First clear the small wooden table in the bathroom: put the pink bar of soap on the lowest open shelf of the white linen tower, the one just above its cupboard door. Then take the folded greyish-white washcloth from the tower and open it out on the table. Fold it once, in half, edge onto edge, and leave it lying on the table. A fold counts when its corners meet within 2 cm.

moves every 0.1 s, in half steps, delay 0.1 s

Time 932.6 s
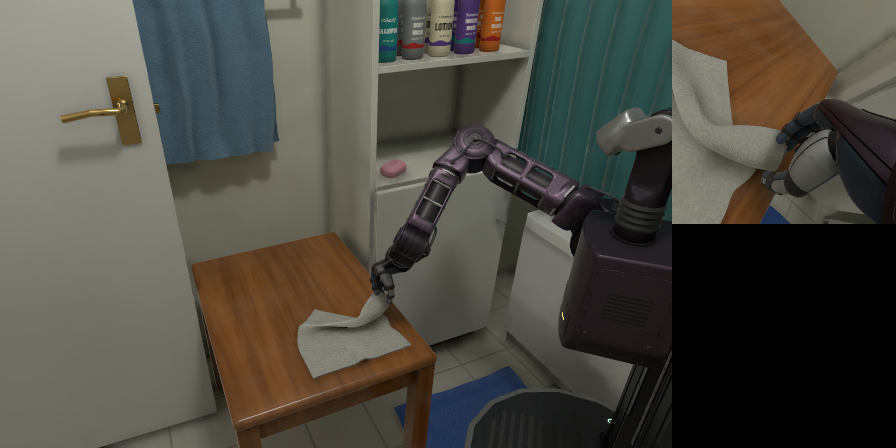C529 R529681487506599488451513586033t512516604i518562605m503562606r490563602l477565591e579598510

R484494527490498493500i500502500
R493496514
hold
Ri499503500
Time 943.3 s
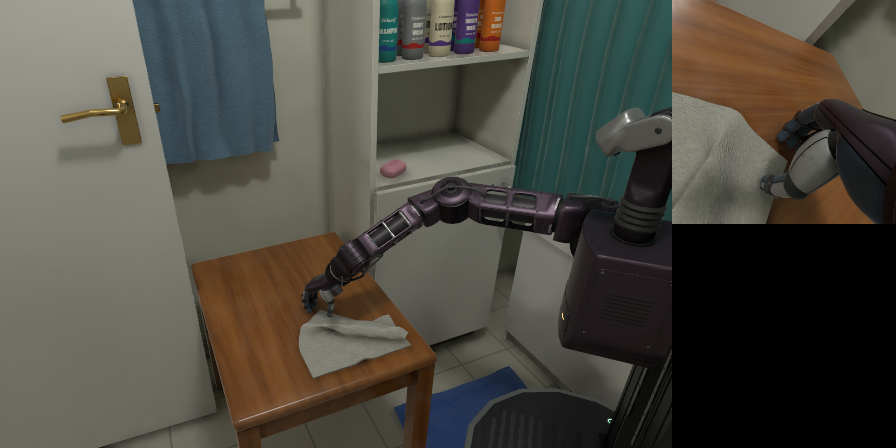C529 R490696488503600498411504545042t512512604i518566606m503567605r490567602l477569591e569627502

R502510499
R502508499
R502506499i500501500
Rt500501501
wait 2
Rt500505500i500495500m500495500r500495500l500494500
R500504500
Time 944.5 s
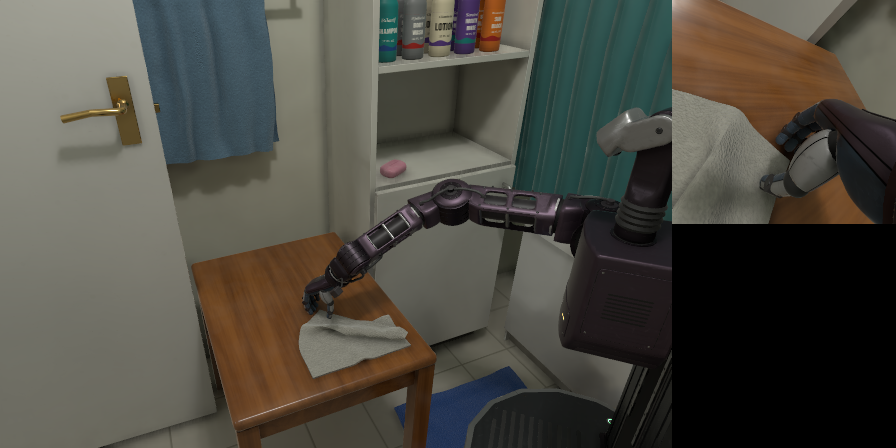C529 R490696488504600498411504545035t512512605i518560606m504560605r490560602l477561592e569627501

Ri500494500m500495500r500494500l500495500
Ri500494500m500495500r500494500l500495500
Ri500494500m500495500r500494500l500495500
Ri500494500m500495500r500494500l500495500
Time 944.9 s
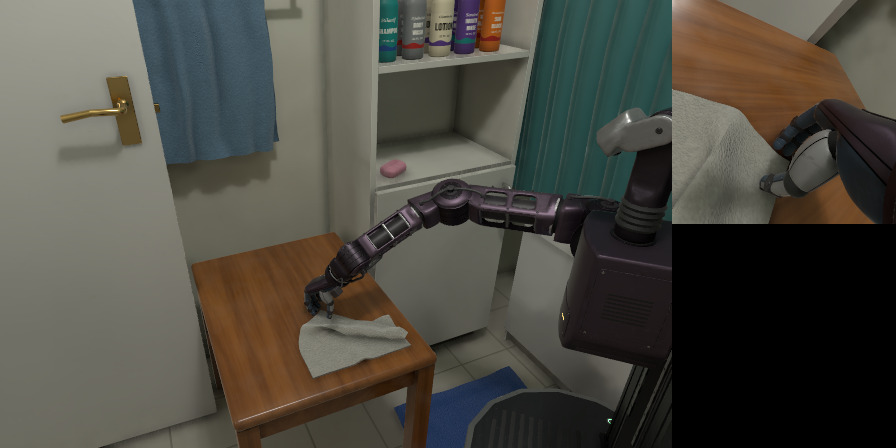C529 R490696488503600498411504545028t512512605i518552606m504554605r490553603l477555592e569627501

Ri500493500m500495500r500494500l500495500
Ri500493500m500495500r500494500l500495500
Ri500492499m500495500r500494499l500495500
Ri500492498m500495500r500494499l500495500
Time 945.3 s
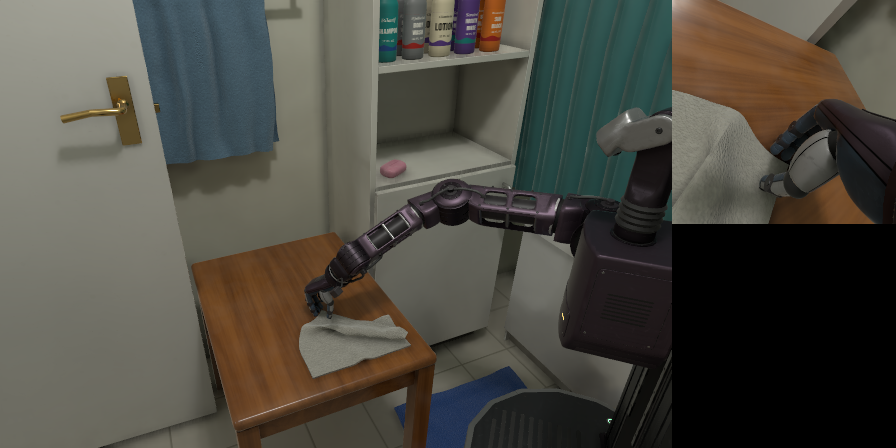C529 R490696488503600498411504545023t512512605i518546606m504548605r490545603l477548592e569627501

Rm500494500r500495500l500495500
Rm500494500l500495500
Rm500493499
Rt500512499i499495498m500498498
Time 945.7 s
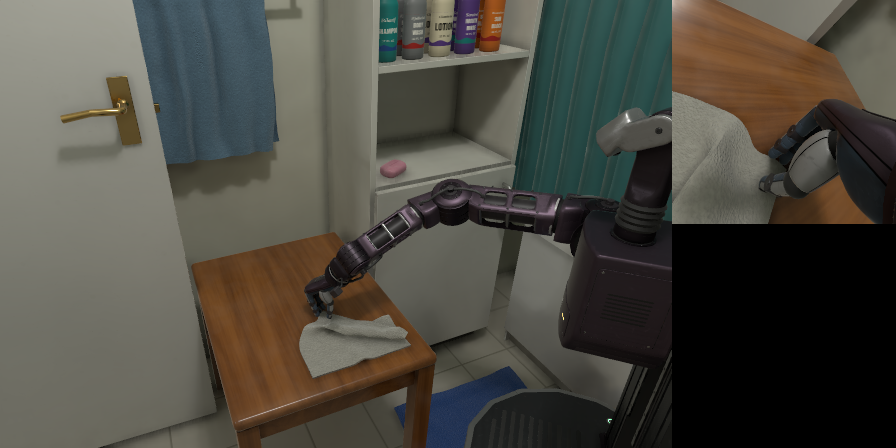C529 R490696488503600498411504545018t512511605i518541605m503543607r490539603l476542592e569627501

Rt501518498i499493498m500497498
Rt501522496i498492496m500496497
Ri499495498
Rt501512497m501496498
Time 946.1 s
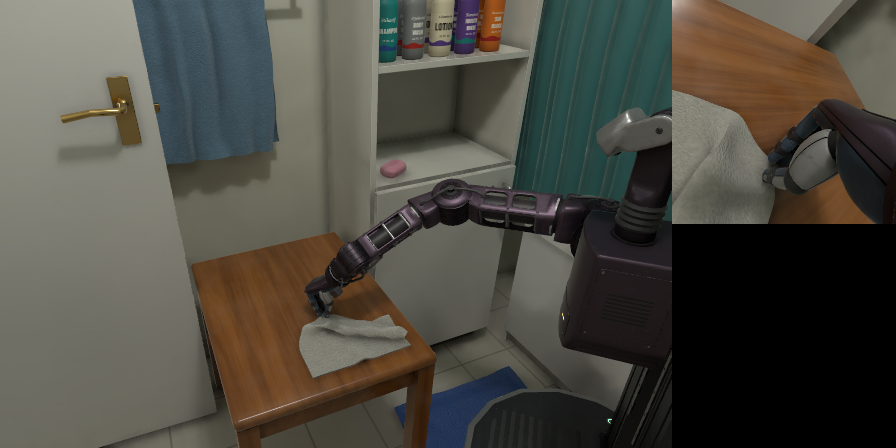C529 R490696488503600498411504545001t513522604i517533602m503540605r490538603l476540592e569627502

Rt501510498
Rt501510498
Rm500497499
R501498497
R505484496503500501500t501510497
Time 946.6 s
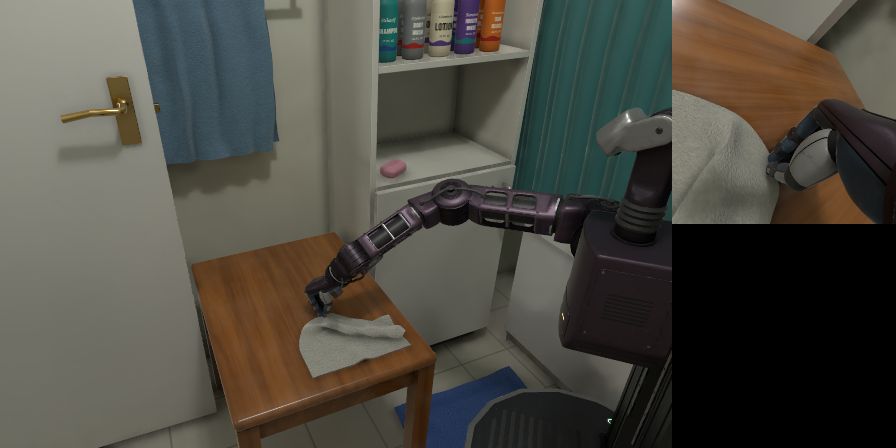C529 R490696488503600498411504545000t513526604i517534602m504538604r490538603l476540592e569627502

R508470494503498503500m500497499
R510462489503494503500
R509464485501488502500
R505472482501486502500t501508498
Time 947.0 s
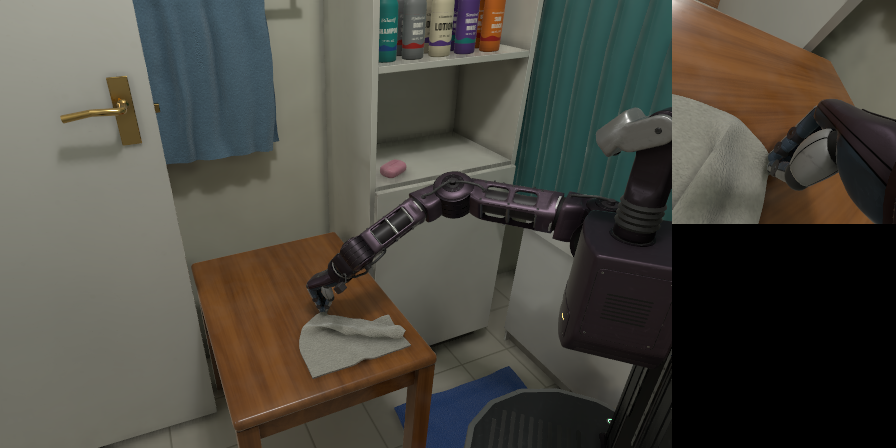C529 R491691487502600500409502542000t513528603i518535603m503536604r490538603l476540592e570623503

R503478483501484502500
R503486488
hold
R501498497
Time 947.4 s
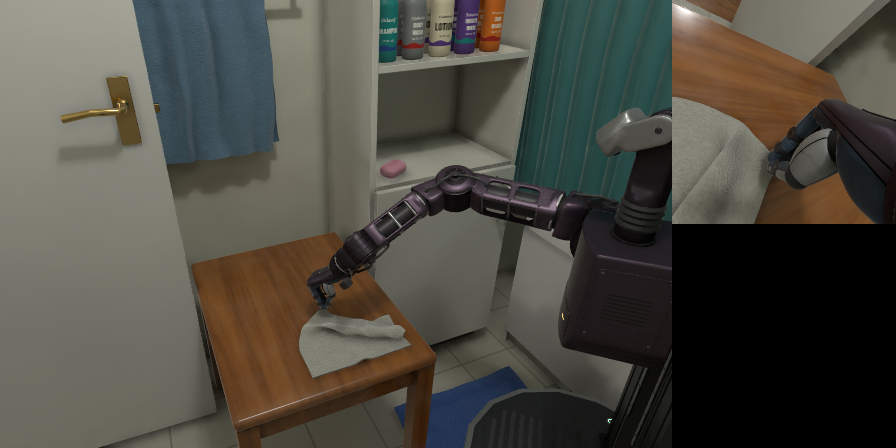C529 R492687484501600500406501534000t512529603i518535603m503536604r490538603l476540592e571620505

hold
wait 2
R500502500500502500500i499497499
R498504501499506498500t501501500i500505502m499508502r499508501l498507502
R496506502499508498500t500491501i502519504m499522503r499518501l498517502
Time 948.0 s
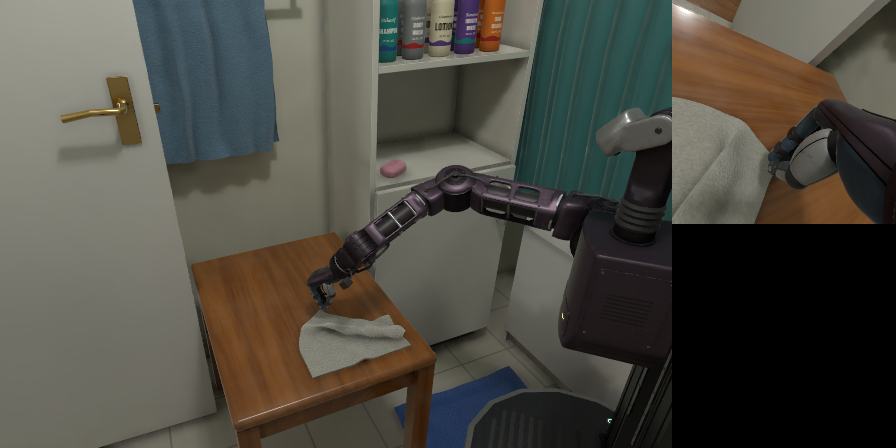C529 R492687484501600500406501535000t512529603i518536603m503536604r490538603l476540592e571620505

R496504500499508498500t500484501i502527502m500526502r499524501l500525500
R496504500499508498500t500485501i500523501m501522500r500521500l502519499
R496504502499508498500i499515499r501511498l502509499
R496506502499508498500i499508499r501505498l501505499
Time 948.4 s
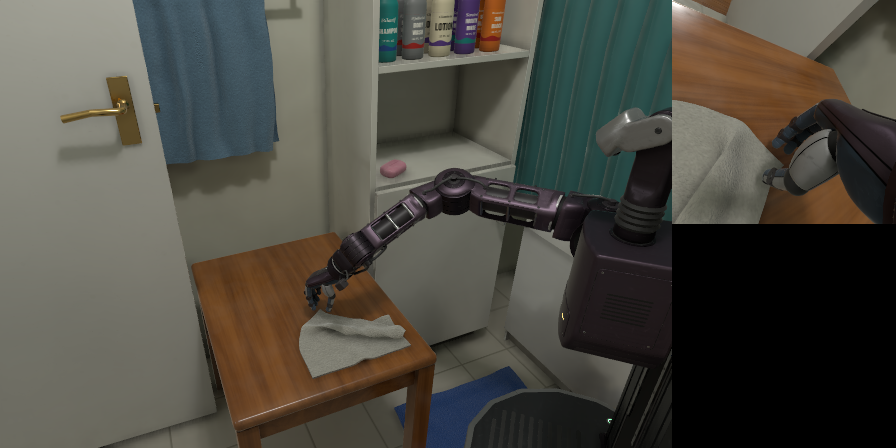C529 R491689485503600499409503541035t512514605i519561607m503563606r489564604l476565593e569621503

R498504501499508498500l501503499
R497504499499508498500
R496504500499508498500
R496506502499508498500
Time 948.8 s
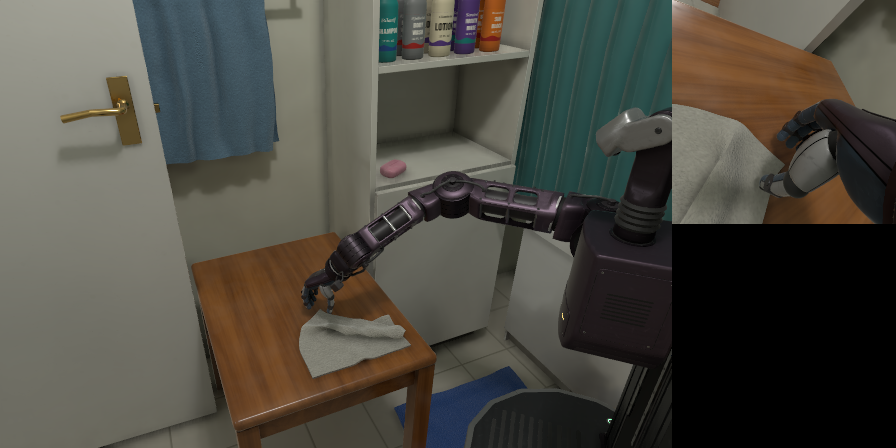C529 R490690485504600498411504545041t513512605i518567606m503566606r490567602l477568592e569622501

R496506502499508498500
R496504502500508500500
R497504499500506500500
hold
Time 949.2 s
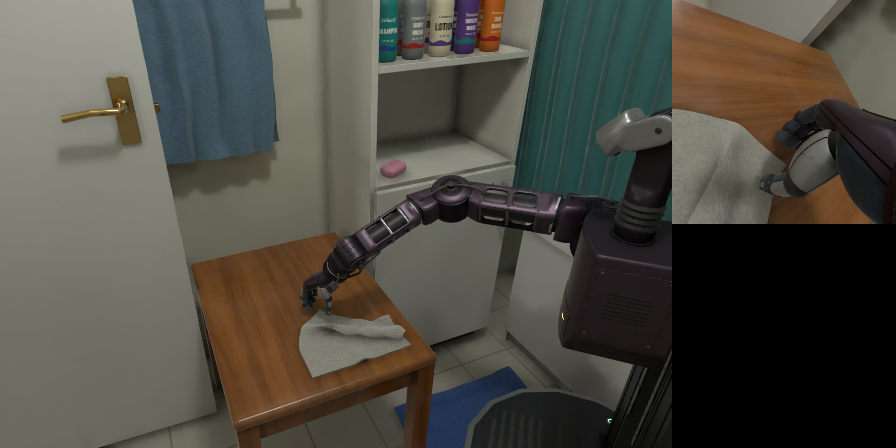C529 R489691486505600497414506550042t513512605i518567606m503566606r490567602l477568592e568624499

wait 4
R500498500
hold
hold
hold
R501510502
R502528505500502500500
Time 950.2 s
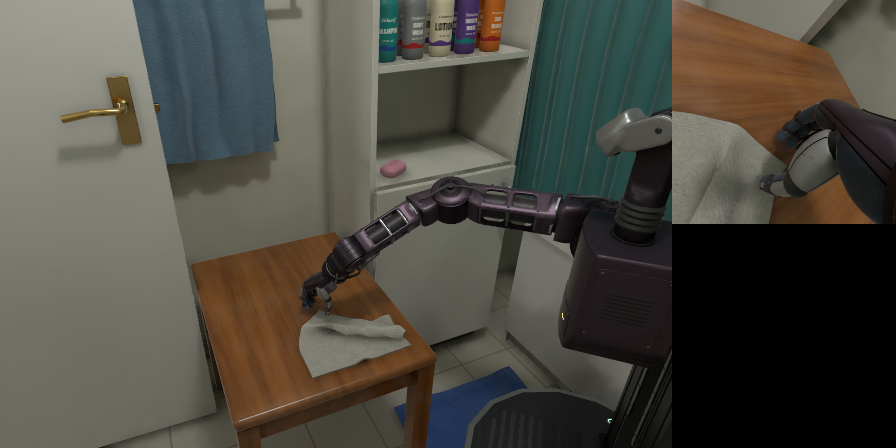C529 R489691486505600497414506551042t513512605i518567606m503566606r490567602l477568592e568624499

R503536507
R502524505
hold
R502508499m500501500
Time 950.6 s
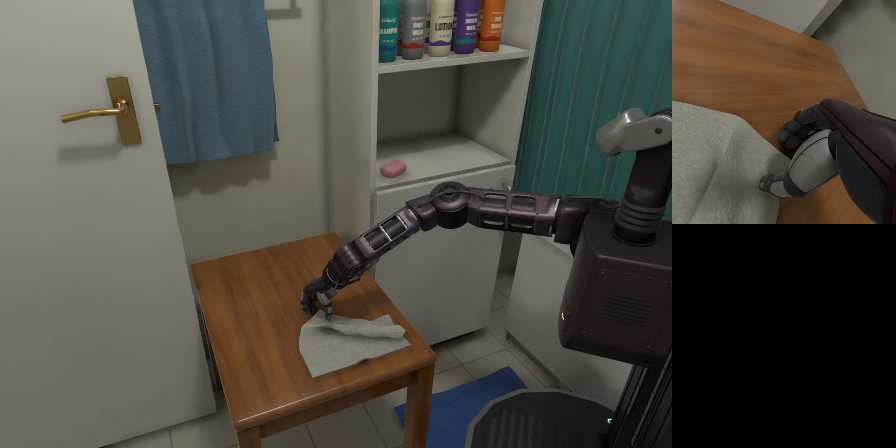C529 R489696487505600497414506552042t513512605i518566606m503566606r490567602l477568592e567627499

R502506499
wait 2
Ri499500499
Rt500500499
Rm500501500
R502504499
Rt500505500i500496500m500496500r500495500l500495500
hold
Ri501496501r500495500l500495500
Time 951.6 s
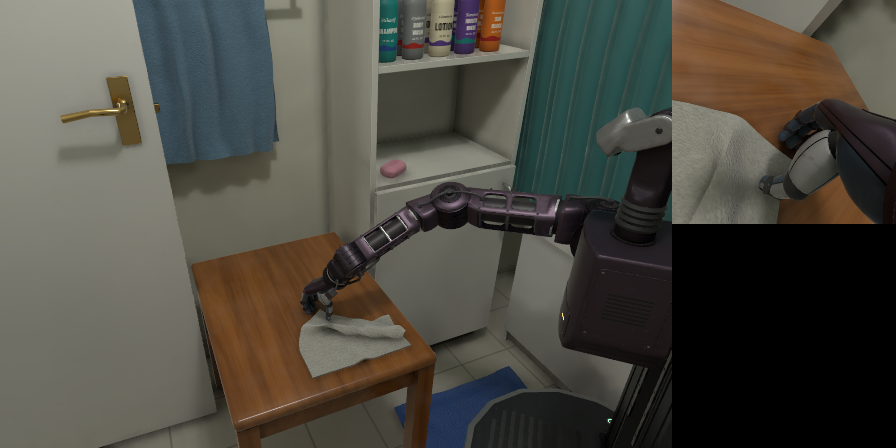C529 R489696487505600497415506552041t513512604i517566605m504566605r490566602l477567592e567627499

Rt500505500i501496500m500496500r500495500l500495500
Ri500496500m500496500r500495500l500495500
Rt500504500i500495500m500496500r500496500l500495500
Rt500505500i500496500m500496500r500496500l500495500
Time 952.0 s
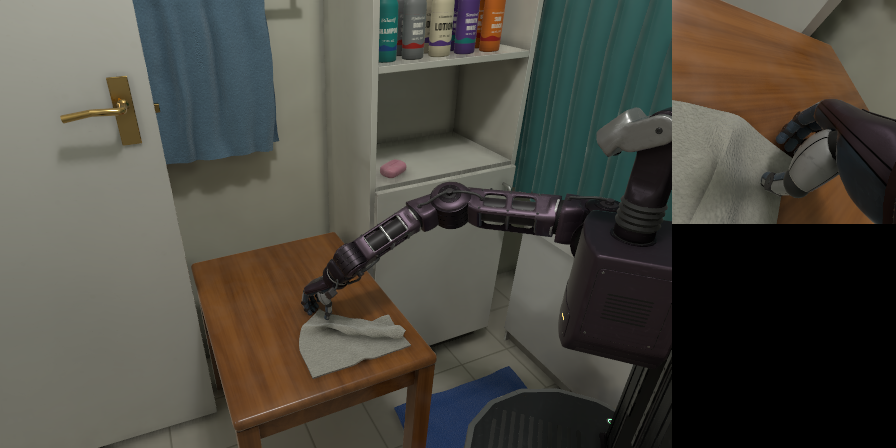C529 R489696487505600497415506552033t513515604i518561605m504560605r490559602l477560592e568627499

Ri500496500m500496500r500496500l500495500
Rt500505500i500495500m500496500r500496500l500495500
Rt500506500i500496500m500496500r500496500l500495500
Ri500495500m500496500r500496500l500495500
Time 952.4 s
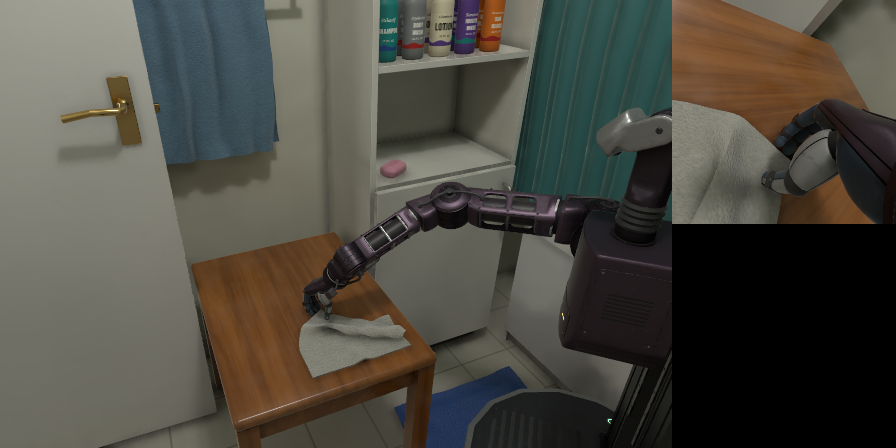C529 R489696487505600497415506552027t512516605i518556605m504555605r490554602l477554592e567627499

Rt500502500i500495500m500496500r500496500l500495500
Ri500495500m500495500r500496500l500495500
Ri500495500m500495500r500496500l500495500
Ri500494500m500495500r500495500l500495500
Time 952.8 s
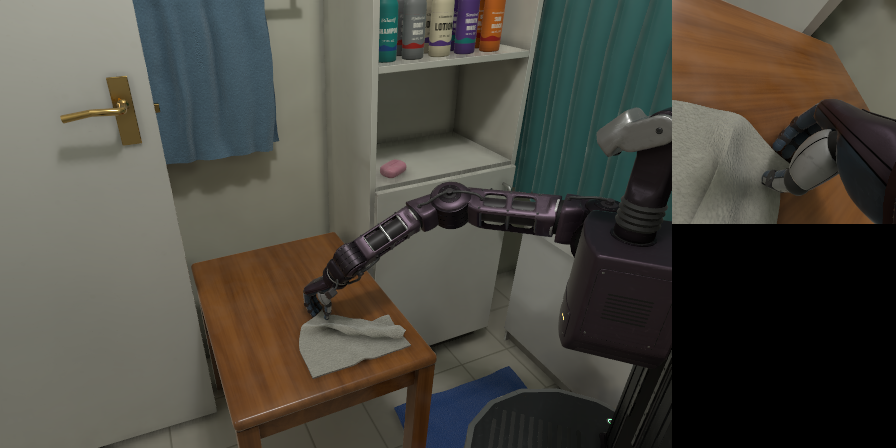C529 R489696487505600497415506552021t512516605i518550606m504550605r490548602l477547592e567627499

Ri500494500m500495500r500495500l500494500
R500502500i500493500m500495500r500495500
Ri500493499m500495500r500495500
R500504500i500494498m500495500r500495500
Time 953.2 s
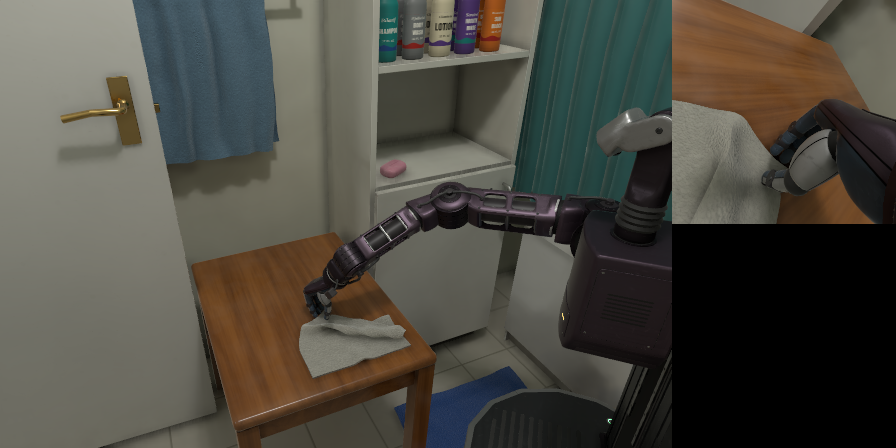C529 R489696487505600497415506552015t512516605i518545606m504544605r490543602l476541592e567627499

Ri500495499m500495500
Rt500512498m500499499
Rt501518497i499497499m500498499
Rt501520496i499495498m500498498
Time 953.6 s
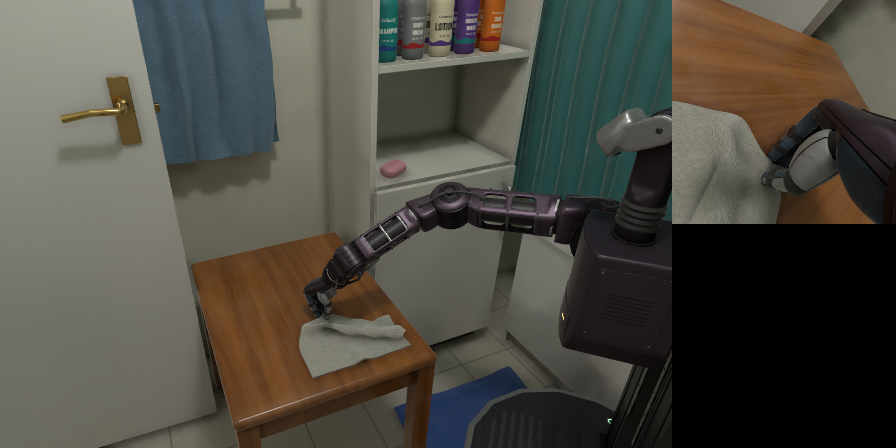C529 R489696487505600497415506552009t513517605i518538604m504539605r490538602l476540592e567628499

hold
Rt501515496
Ri499495498m500496499
Rt501515496
hold
Rt501516496m501496498
R502492499
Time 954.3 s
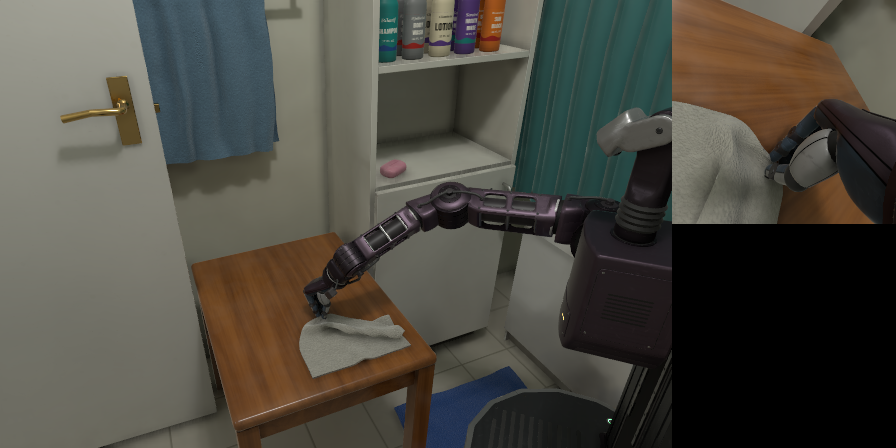C529 R489696487505600497415506552002t513523605i517538604m503539606r490538602l476540592e567627499

R505480498502496499500
R506472495503492501500i500494497
R507470492502490504500
R506472489502488504500
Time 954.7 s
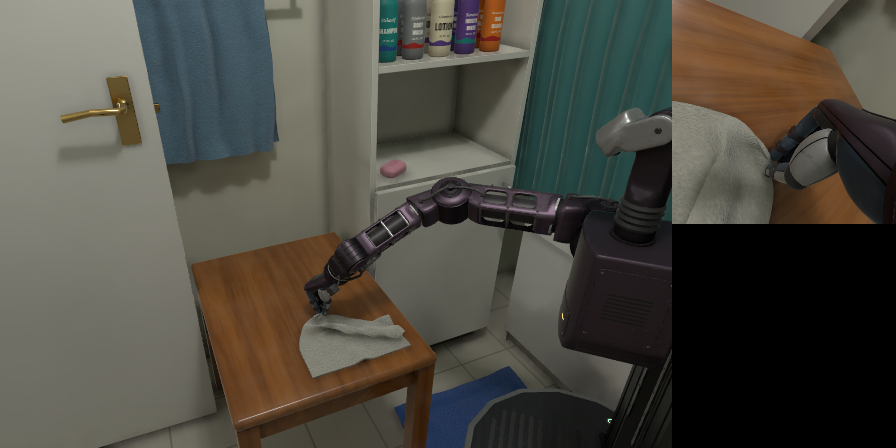C529 R490692487504600498412505548002t513525605i518539604m503540606r490538602l476540592e569624501

R505476487501488502500
R504478485501488502500m501495498
R504480485501488502500
R502480486501488502500
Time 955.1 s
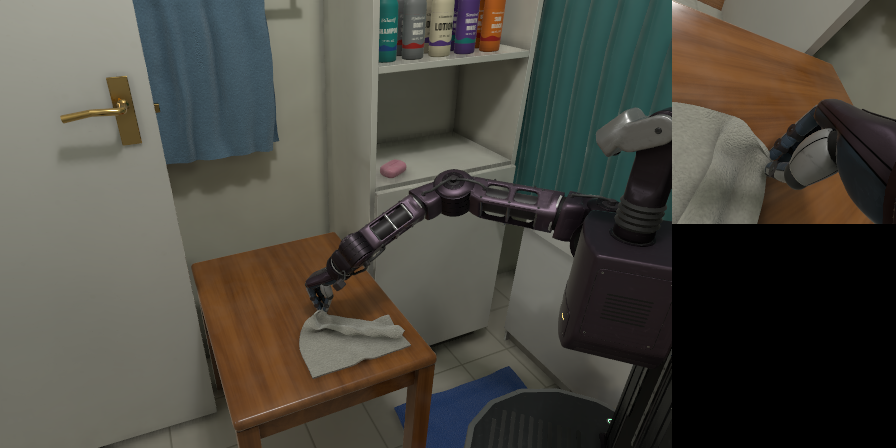C529 R491688484503600499409503541002t513525605i518539604m504540606r490538602l476540592e569621503

R502478486501486502500
R503482488501490502500
hold
R501498497500498500500
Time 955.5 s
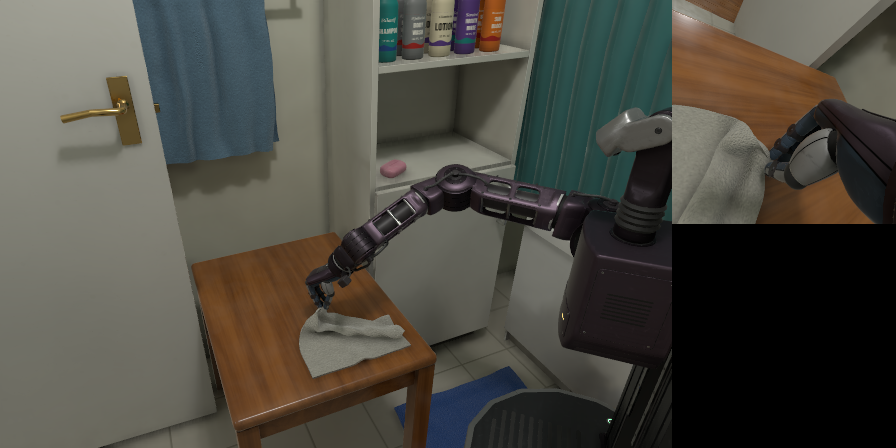C529 R491685482502600500406502534002t514525605i518539604m504540606r490538602l476540592e570619504

hold
hold
R502498499
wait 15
R499498498500502500500
R495488489499506503500
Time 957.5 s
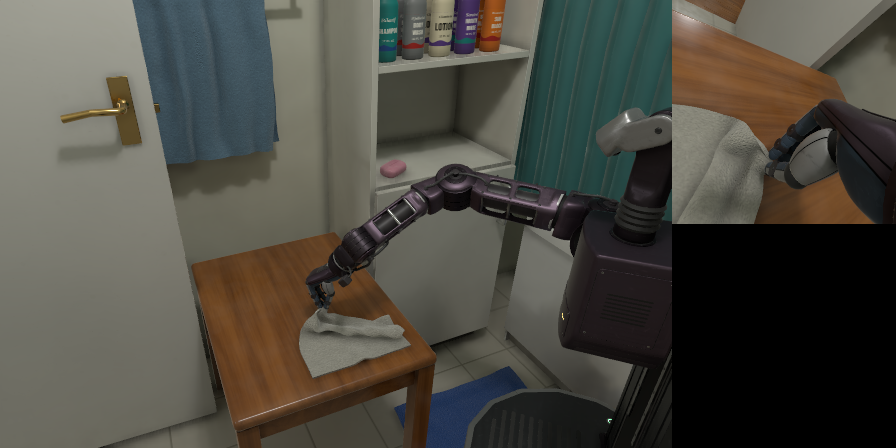C529 R492685482502600499406502534001t514525605i518539604m504540606r490538602l476540592e570619504

R490476478495512504500
R487468471496516506500
R488468468494518507500
R491474465494518507500
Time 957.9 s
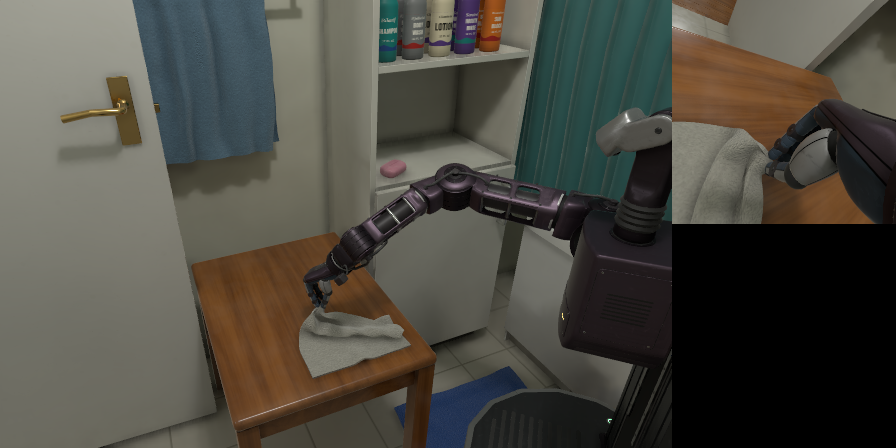C529 R490681479500600497408501540001t514526605i518539604m504540606r490538602l476540592e569617502

R492480462494516505500
R493486459495516504500
R494488457495516504500
R495488459496516506500
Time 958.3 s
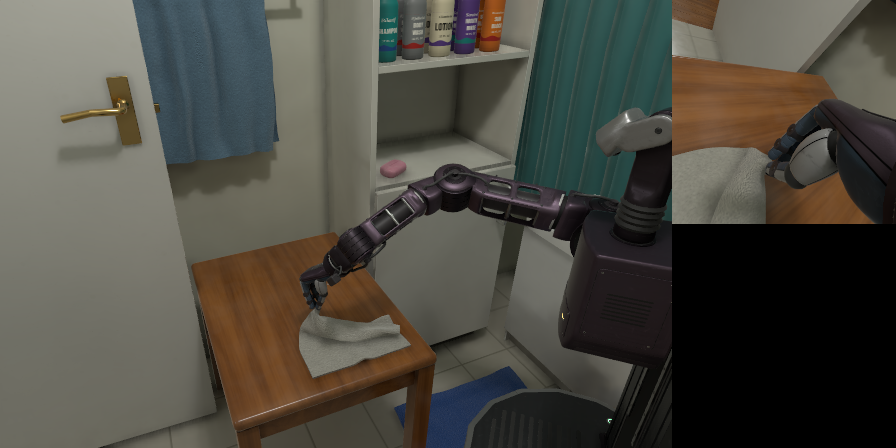C529 R488677472496600493414499551001t513526605i519539604m504539606r490538602l476540592e567616496

R497488464496514506500
R498492477
R500496489498504501500
Ri499497499
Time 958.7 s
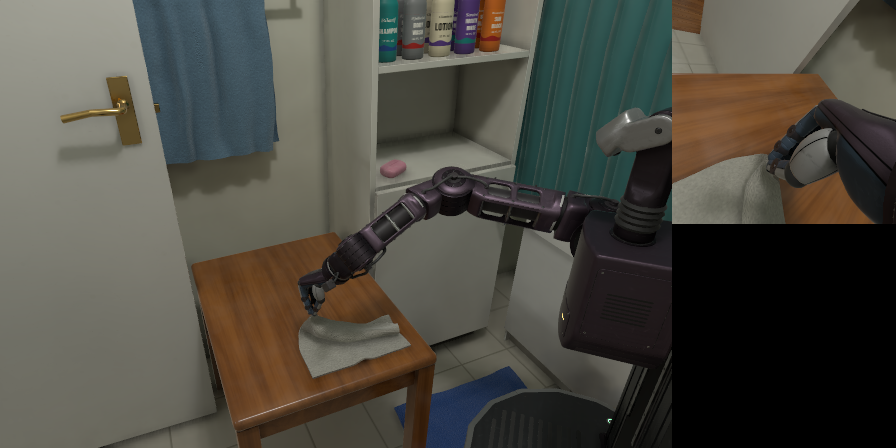C529 R487675465491599492419498558000t514529604i518535603m504539606r490538602l476540592e565615492

hold
Rt500511496m500495497
hold
R502502495
R504508479499506503500
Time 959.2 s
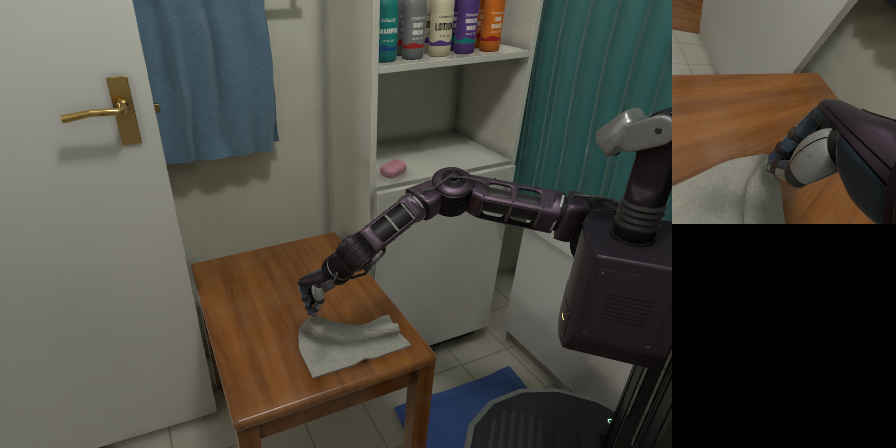C529 R486675465492599491419498559000t514529604i517536603m504540606r490538602l476540592e565615491

R504516461498514505500
R505522452496518506500e490522467
R505526452496516506500e488536468
R504530454496516506500e491546471
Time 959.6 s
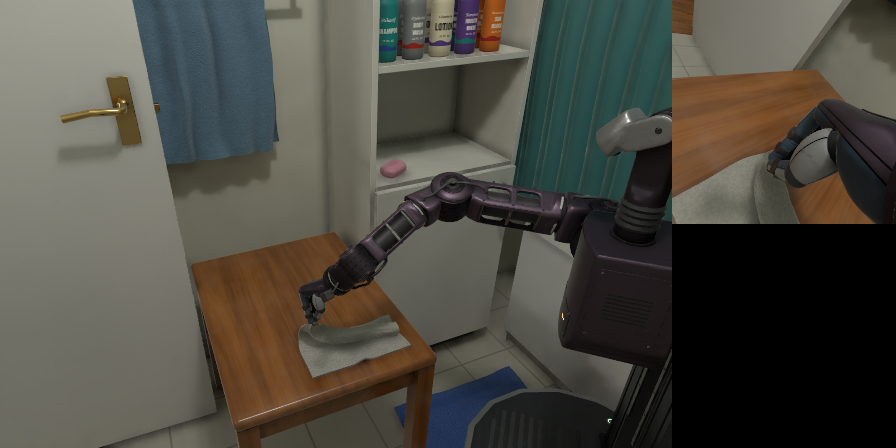C529 R487678459488599490424497565000t514529604i517536603m504540606r490538602l476540592e563617487

R503534459496514506500
R504538461498512505500
R504538465498512505500e499554474
R504540470e501562478
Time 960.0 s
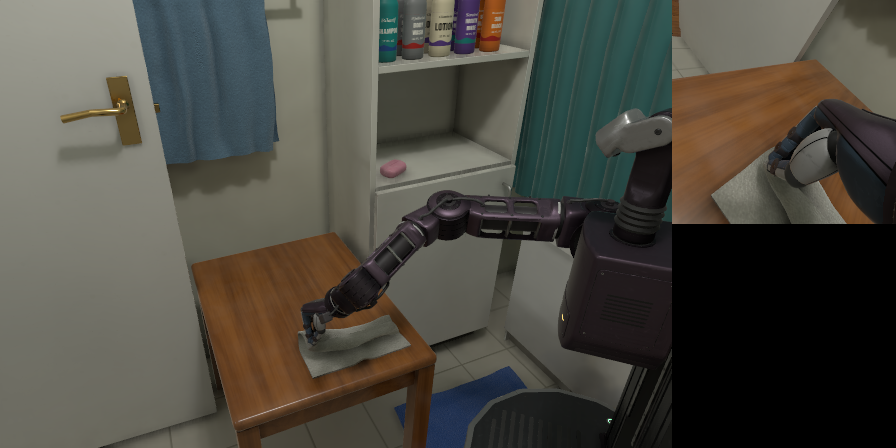C529 R487685450484598489431496572000t513529604i517536603m504540606r490538602l476540592e562625481

R505538476498506501500e500554476
R502522486e502528486
R501508493
hold
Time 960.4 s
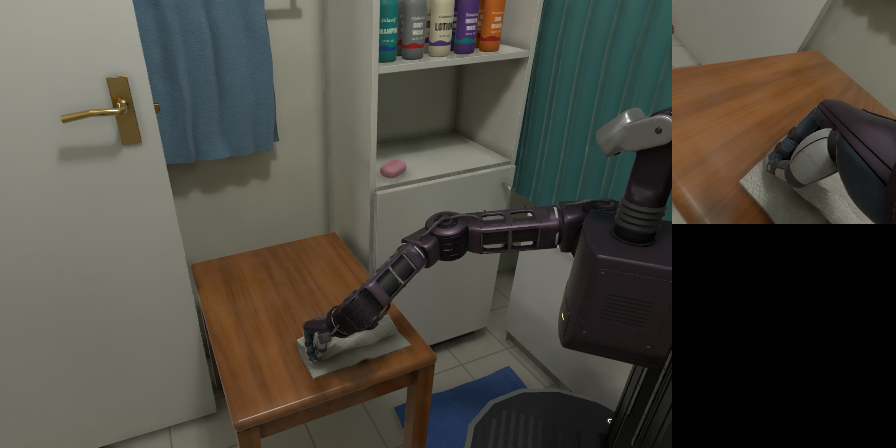C529 R488691446482598489434496575000t513529604i517535603m504540606r490538602l476540592e562635476

hold
hold
R501500497501500502500
R500500496506500504500
R501500493514498507500
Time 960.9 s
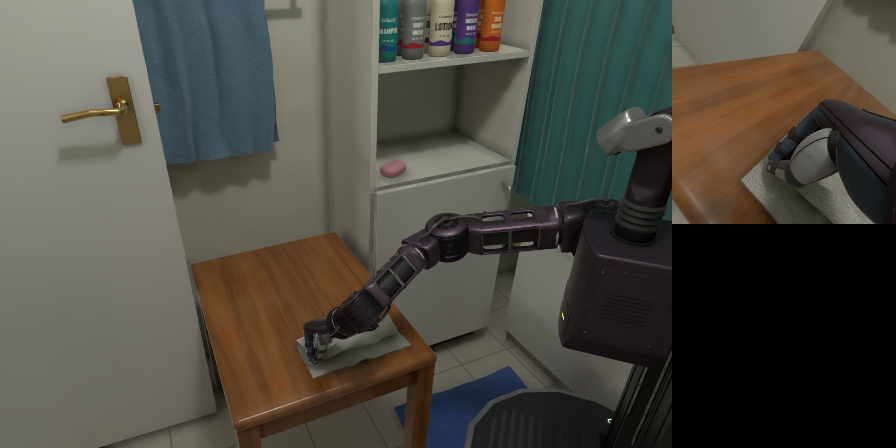C529 R488692445482598489434496575000t513529604i517535603m504540606r490537602l476540592e562635476

R503500492518498510500
R502500490518498511500
R502500490518498511500
R502500490518498510500t500511497e501510482
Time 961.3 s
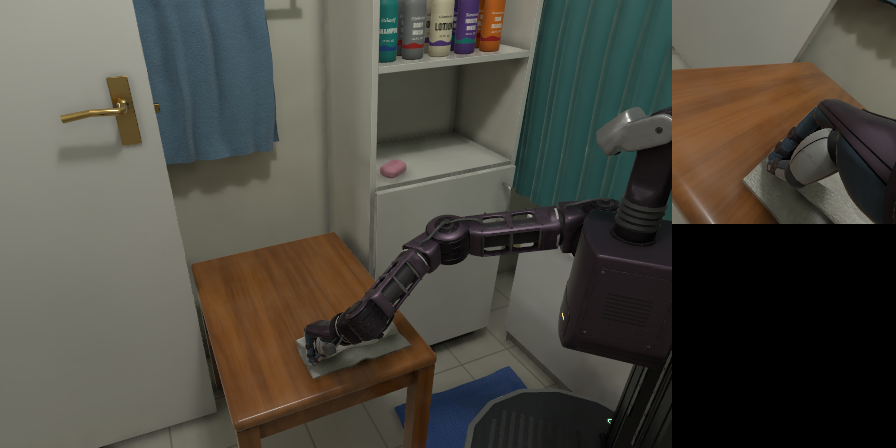C529 R488691444475597501434483573000t513529604i517536603m504540606r490537602l476540592e562635472

R502500490518498510500e500508480
R502500490518498510500e497496475
R502500490518498510500e495486469
R502498490518498510500e496484467
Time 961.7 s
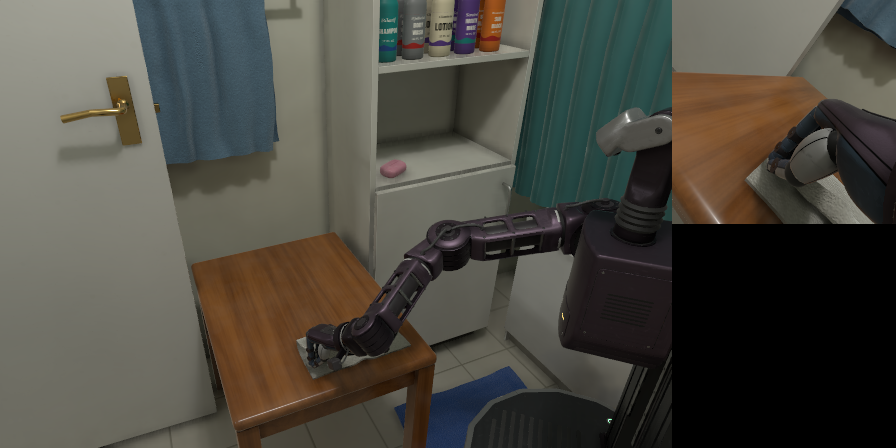C529 R488692443470595510434471570000t513529604i517536603m504540606r490537602l476540592e561636469

R503500492518498510500e499484468
R503498492515498509500
R502500495510500507500e502490479
hold
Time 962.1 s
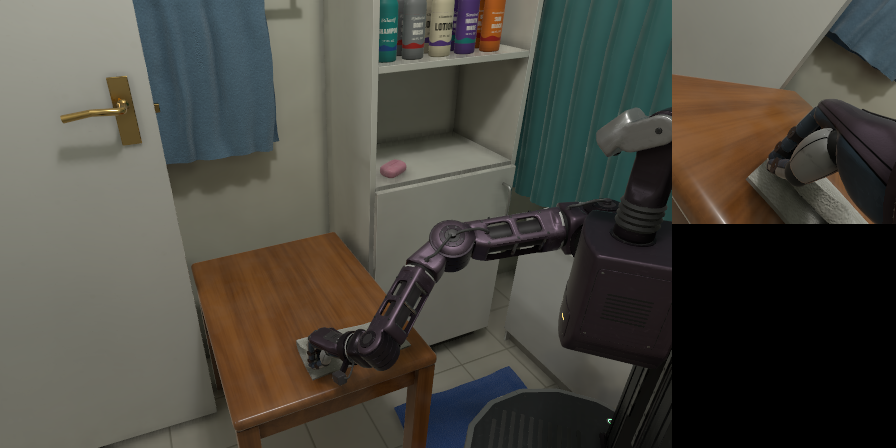C529 R488691442464591521435459565000t514530604i517536603m504540606r490538602l476540592e561633463

hold
hold
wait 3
R503500501
hold
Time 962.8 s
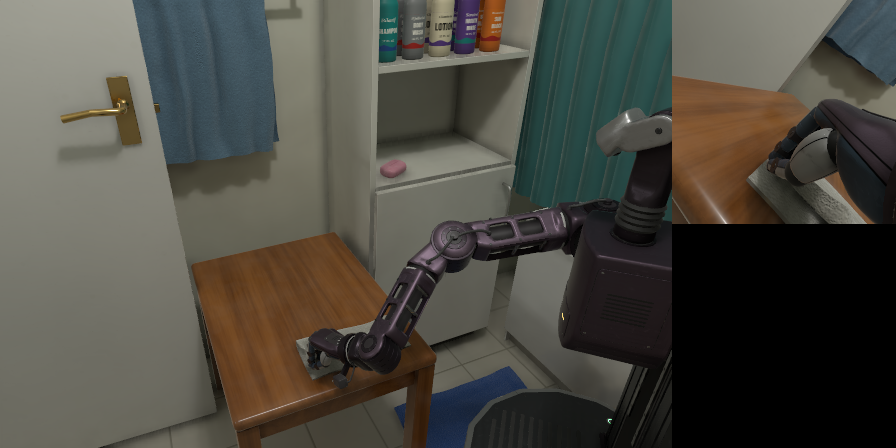C529 R488691442462590522436457564000t514530604i517536603m504540606r490538602l476540592e561632462

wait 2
Rt500509497i500498499m500496498r500502500l500501500
Rt500501499i501508502m499505499r499510501l499508501
Rt499493500i501516503m499515499r499517501l499517501
Rt499490501i501521502m500519501r499520501l500518500
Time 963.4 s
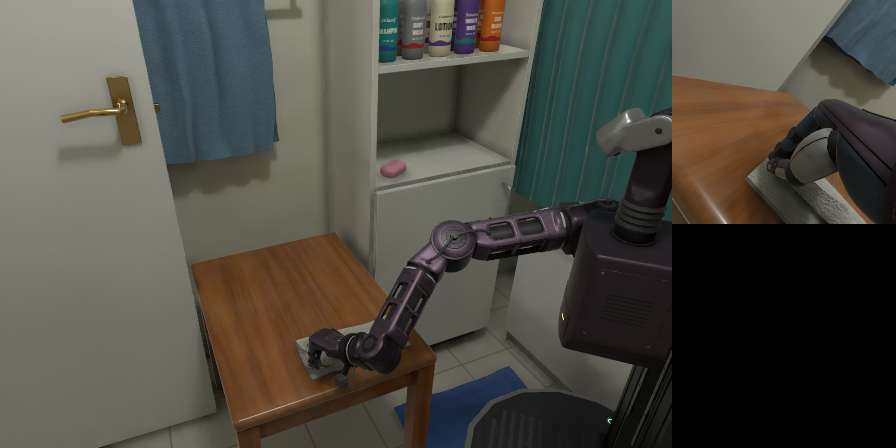C529 R488692442462590522436457564000t514530604i517537604m504542606r489541602l476542592e561632462

Ri500520501m500514499r501512500l501511499
Ri500514498m500506499l501505499
Ri500505499m500500499r501501499l501503499
hold
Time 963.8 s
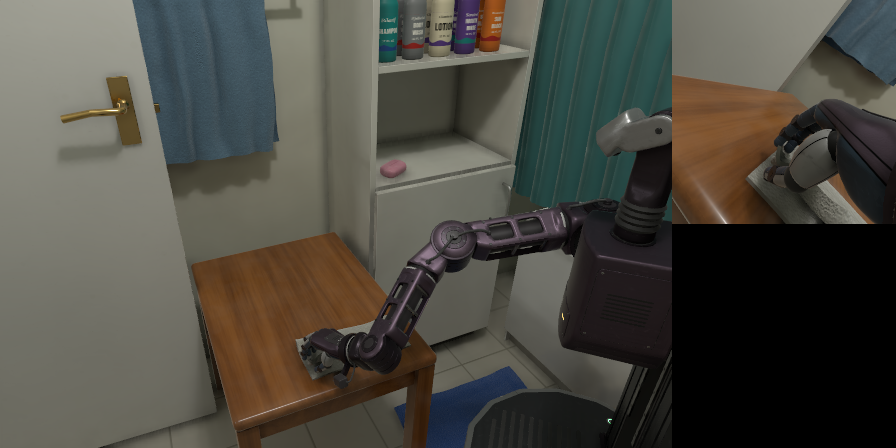C529 R488692442462590522436457564026t513520605i518559606m503560605r490559603l476559592e561632462

Ri500498500
hold
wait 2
R500486500
R500474500
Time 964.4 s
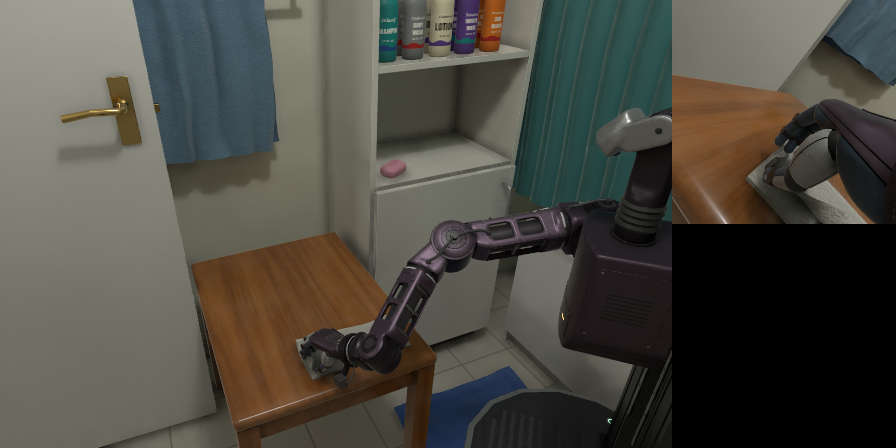C529 R488691442462590522436457564026t513520605i518559605m503559605r490559602l477561591e561632462

R502468499e497466499
R502470499
R501480497
hold
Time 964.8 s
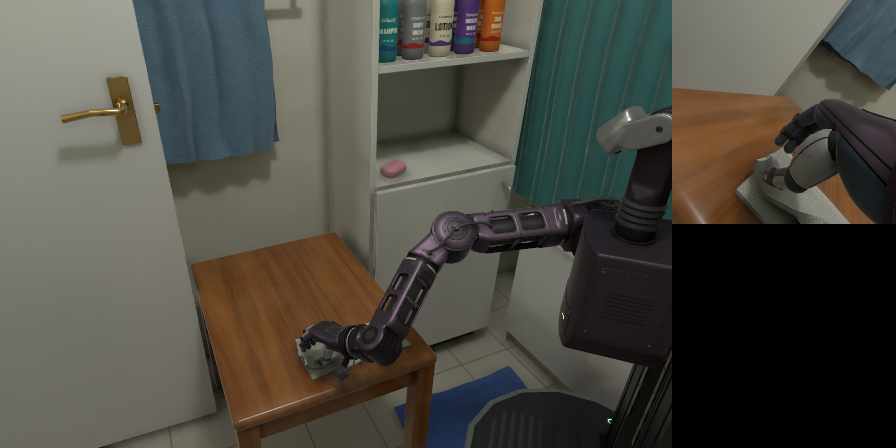C529 R488686442462590522436457564026t513520605i518559605m503559605r490559602l477561591e561627462

R500498500
hold
hold
R510484522494502492500
R521472546487506482500
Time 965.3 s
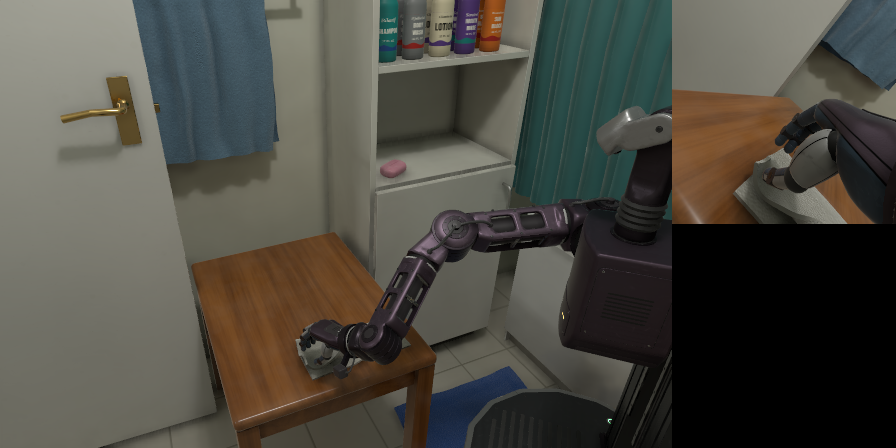C529 R488685442463590522436458564026t513520605i518558605m503559605r490559602l477561591e561626462

R529468570479512472500
R534476579474514468500
R533486584471516465500
R531494583471516465500e518476580
